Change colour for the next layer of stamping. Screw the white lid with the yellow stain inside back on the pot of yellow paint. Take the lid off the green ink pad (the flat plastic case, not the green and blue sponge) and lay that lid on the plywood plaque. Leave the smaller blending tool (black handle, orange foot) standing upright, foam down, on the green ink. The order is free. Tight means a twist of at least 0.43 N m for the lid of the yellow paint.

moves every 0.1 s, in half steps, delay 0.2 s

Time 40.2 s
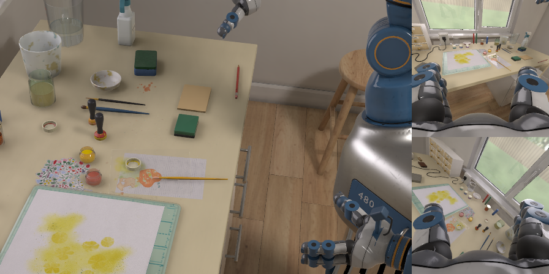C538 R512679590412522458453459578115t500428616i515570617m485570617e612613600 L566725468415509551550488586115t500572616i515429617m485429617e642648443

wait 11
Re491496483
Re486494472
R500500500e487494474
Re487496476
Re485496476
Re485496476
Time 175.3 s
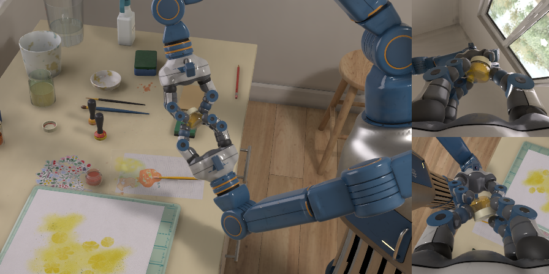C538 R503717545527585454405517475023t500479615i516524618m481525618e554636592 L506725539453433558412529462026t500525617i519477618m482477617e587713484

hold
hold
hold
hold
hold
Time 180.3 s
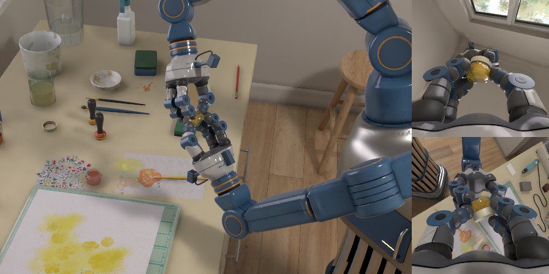C538 R503718546520576438430467437023t500478615i516523617m481525618e556637600 L507725539453433557439478424025t500525617i519477617m482477617e587713483

hold
hold
hold
hold
hold
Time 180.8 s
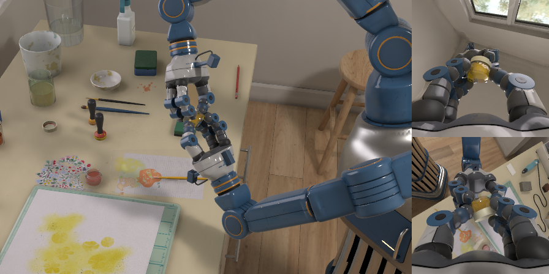C538 R503718546520576438430467437023t500478615i516523617m481525618e556637600 L507725539453433557439478424025t500525617i519477617m482477617e587713483

hold
hold
hold
hold
hold
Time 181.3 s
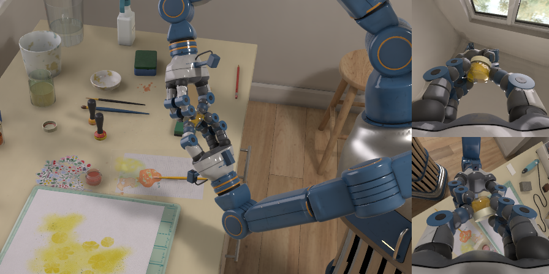C538 R503718546520576438430467437023t500478615i516523617m481525618e556637600 L507725539452433557439478424025t500525617i519477617m482477617e587713483

hold
R502500500498498502500 L500498502498498500500
R502500500495496505500 L500498502496494503500
R500502500492490510500 L500498502493490507500
R500502500490486512500 L500500502492486512500e499494506
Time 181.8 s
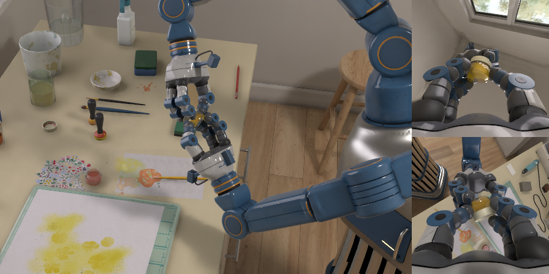C538 R503718546520576438431467436023t500478615i516523617m481525618e556637600 L507725539452433557439478424025t500525617i519477617m482477617e587713483

R500502500487482515500 L500500502489482514500
R500500500485480519500 L500498502485480517500
R500500500483480520500 L500498502485478517500
R500500500483480520500 L500498502487478519500
R500502502483480520500 L501500504487478519500
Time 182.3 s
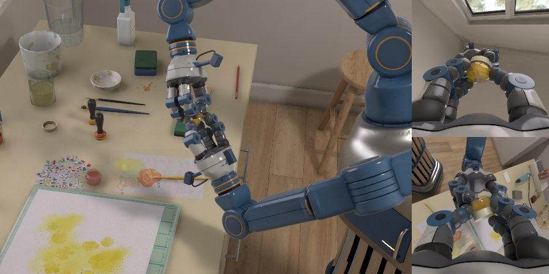C538 R503718547520572434445452431023t500478615i516523617m481525618e555638603 L507725539453433557454463419025t500525617i519477617m482477617e587712484

R500502500485478519500 L501500504485478517500
R500502500485478519500 L500498502485478517500
R500500498483478520500 L500498502485478517500
R500502500483480518500 L501500504485478517500
R500502500483480518500 L500500502485478519500
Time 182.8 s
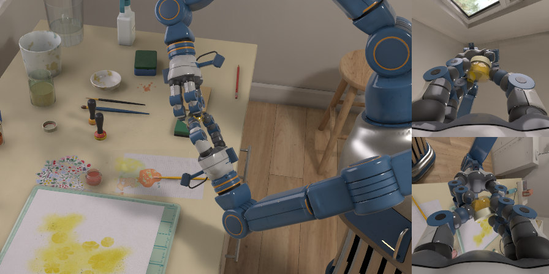C538 R503719547522566428469435431023t500478615i516523617m481525618e553642606 L507725539453433557479446419025t500525617i519477617m482477617e587712484

R500502498483478520500 L500498502487478519500
R500502498485478519500 L500498502487480517500
R500502498485480517500 L501500504485480517500
R498502498483480518500 L501498504485478519500
R498502498483478520500 L501500504485478519500
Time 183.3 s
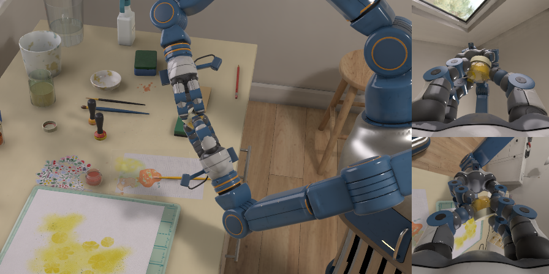C538 R502719547526559424495422437023t500478615i516523617m481525618e551646609 L507725539453433557505433426025t500525617i519478617m482477617e587712484

R500502498485478519500 L501500504485478519500
R500502498485480517500 L502500502487480517500
R500500498485480517500 L502498502487480517500
R500500498487482515500 L501498504489482514500
R500500498488486513500 L501500504490486512500
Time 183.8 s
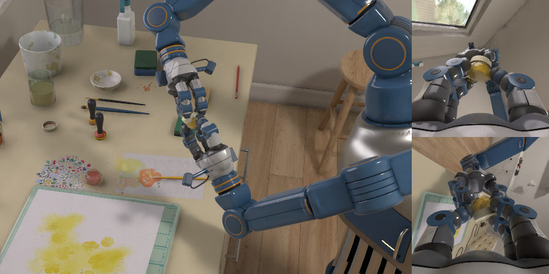C538 R502719547532553422521416451023t500478615i516523617m482525618e548652611 L507725540453433557531427439025t500525617i519478617m482477617e587712484

R500502498491492508500 L502500502494492509500
R502500498496496503500 L502500502497496505500
hold
hold
R500500498498500500500
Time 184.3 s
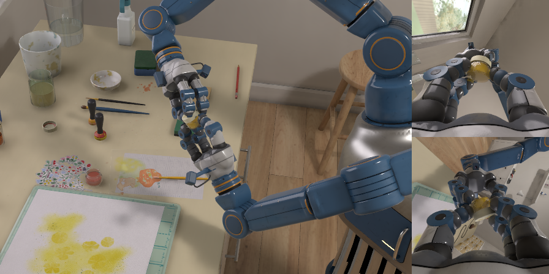C538 R501720547536550421534414461023t500478615i516523617m482525618e546656612 L507725540453433557545426450025t500525617i520478617m483477618e587712484

hold
hold
hold
hold
hold
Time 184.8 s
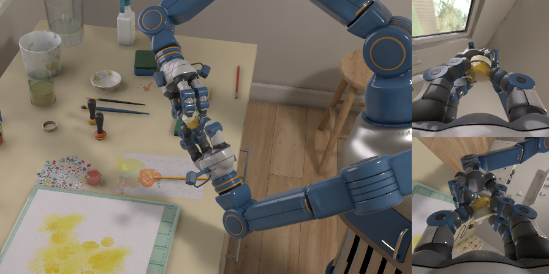C538 R501720547536550421535414462023t500478615i516523617m482525618e546656612 L507725540453433557545426450025t500525617i520478617m483477618e587712484

hold
hold
hold
hold
hold
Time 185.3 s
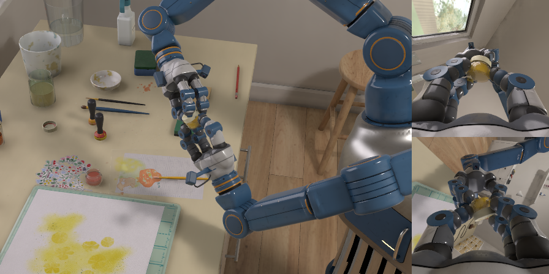C538 R501720547536550421535414462023t500478615i516523617m482525618e546656612 L507725540453433557545426450025t500525617i520478617m483477618e587712484

hold
hold
hold
hold
hold
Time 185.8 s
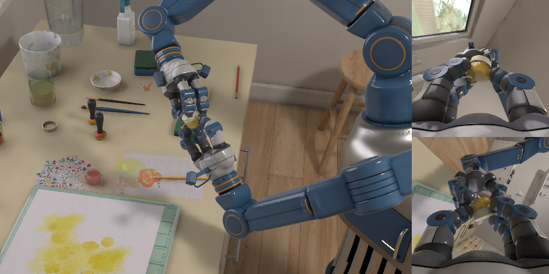C538 R501720547536550421535414462023t500478615i516523617m482525618e546656612 L507725540453433557545426450025t500525617i520478617m483477618e587712484

hold
hold
hold
hold
hold
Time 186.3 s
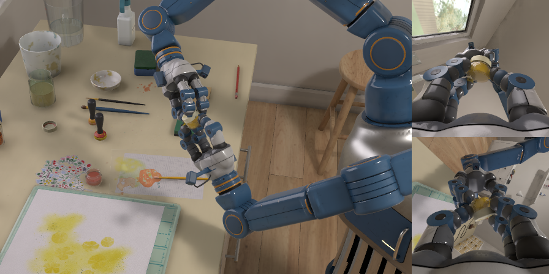C538 R501720547536550421535414462023t500478615i516523617m482525618e546656612 L507725540453433557545426450025t500525617i520478617m483477618e587712484

hold
hold
Li498503499m502504499
Lt500496498i498501499m502502499
Lt500499499i497500500m502501500
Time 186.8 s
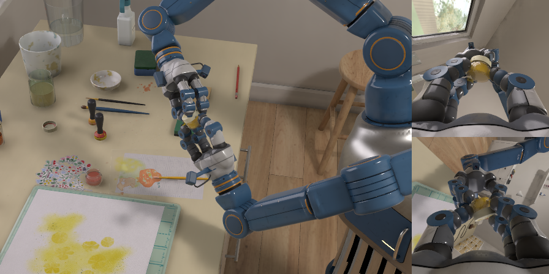C538 R501720547536550421535414462023t500478615i516523617m482525618e546656612 L507725540453433557545426450025t500525617i520478617m483477618e587712484

Lt500500499i497499500m502500500
hold
Li496499500m502500500
Li495499500m502500500
R502500500 Lt500498499i495499500
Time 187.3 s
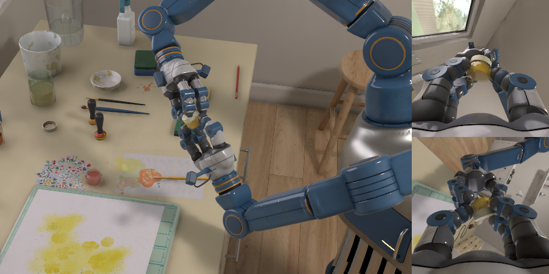C538 R501720547536550421535414462023t500478615i517523617m482525618e546656612 L507725540453433557545426450027t500526616i520477617m483477618e587712484

Rt500502499 Li494500500m502499500
Ri499497499 Lt500497499i494500500m503499500
R500500500500500500500t500503499i499496499 Li493501500
Rm503494498
Lt500497499i493502500m503500500
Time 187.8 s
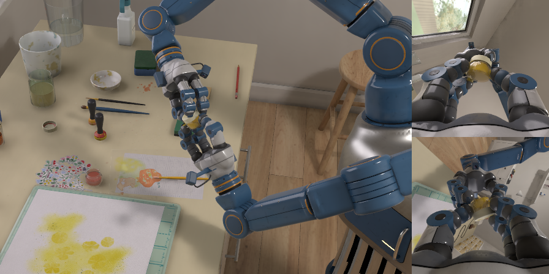C538 R501720547536550421534414462023t500478615i517523617m482525618e546656612 L507725540453433557545426450028t500526616i518475617m484476617e587712484

Lt500497499i492502500
R502500498
Lt500497499i491502499m504501500
Li491503499
Lt500496499i490503499
